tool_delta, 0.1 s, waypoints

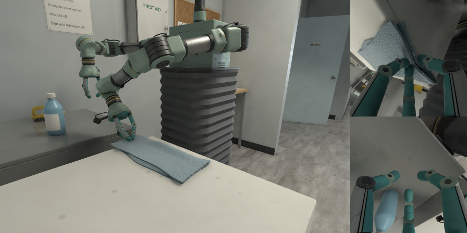R -429 151 980, 0 100 0, 83 0 -55, 37, tips 0 -27 147, 23 13 147, -23 13 146. L -180 280 716, 45 79 -42, -57 62 54, 11, tips 0 27 147, 6 -3 149, -7 -3 149. Camera 302, 0 26 97, 100 -1 0

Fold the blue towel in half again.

R501499500500500500501t500500500i500500500m500500500 L499500499499500500489t500492500i496502498m504501498
